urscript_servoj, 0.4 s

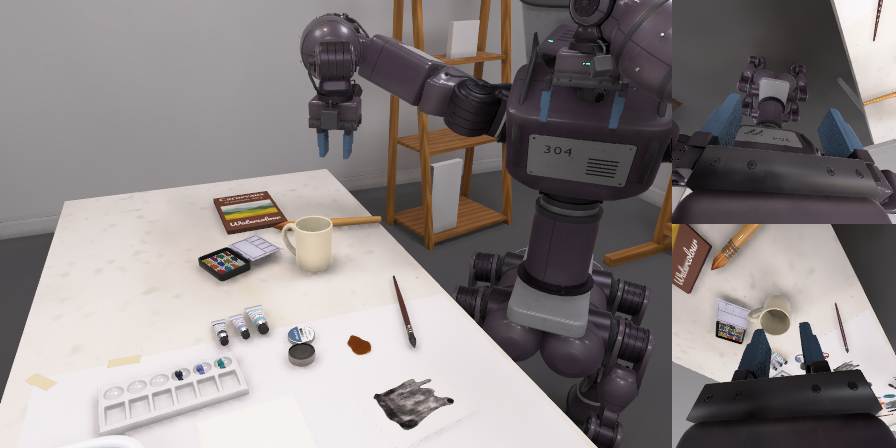R joints 106 127 -65 129 113 -90 18, 494 -442 240, -5 -2 -100, -21 98 -1, 37. L joints 127 37 -42 121 -63 115 -60, 459 -11 345, 0 0 -100, 0 -100 0, 94. Torso joints 99. Camera 1401 5 562, -81 -40 -43, -44 90 -1
servoj([1.8446, 2.2086, -1.1316, 2.2452, 1.9783, -1.5772, 0.3120]) # right
rq_move(154) # right
servoj([2.2099, 0.6482, -0.7321, 2.1152, -1.1074, 2.0105, -1.0432]) # left
rq_move(0) # left
set_torso([0.099])

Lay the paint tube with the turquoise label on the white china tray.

servoj([1.7624, 1.9342, -1.1383, 2.0327, 1.8356, -1.5850, 0.1650]) # right
servoj([2.2101, 0.6481, -0.7318, 2.1151, -1.1066, 2.0104, -1.0428]) # left
